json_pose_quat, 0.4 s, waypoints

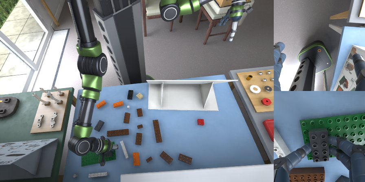R 387 -488 28, -3 -4 -100, -46 -89 5, 25, tips 0 -21 144, 12 21 146, -12 21 146. L 328 441 252, 0 0 -100, 82 -58 0, 126, tips 0 75 145, 12 -74 147, -12 -74 147. Base. Camera 634 -374 863, -46 24 -86, 60 79 -10
{"right": {"position": [0.387, -0.488, 0.028], "rotation": [0.023, 0.971, -0.237, -0.010], "gripper": 0.025, "thumb": [0.000, -0.021, 0.144], "index": [0.012, 0.021, 0.146], "middle": [-0.012, 0.021, 0.146]}, "left": {"position": [0.328, 0.441, 0.252], "rotation": [0.000, 0.888, 0.460, 0.000], "gripper": 0.126, "thumb": [0.000, 0.075, 0.145], "index": [0.012, -0.074, 0.147], "middle": [-0.012, -0.074, 0.147]}, "base": [0.000, 0.000, 0.000]}

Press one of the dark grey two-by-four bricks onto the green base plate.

{"right": {"position": [0.391, -0.489, 0.028], "gripper": 0.010, "thumb": [0.000, 0.003, 0.134], "index": [0.012, -0.002, 0.137], "middle": [-0.012, -0.001, 0.136]}}
